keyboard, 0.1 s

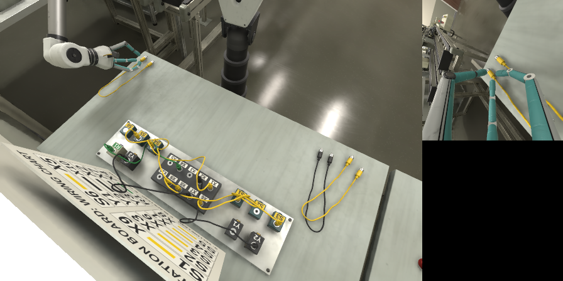R -343 652 746, 48 62 63, -37 79 -49, 22, tips 0 -22 199, 13 8 199, -13 7 199. Base. Camera 688, -2 89 46, 100 2 0

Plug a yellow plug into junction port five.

> f4 w7 e2
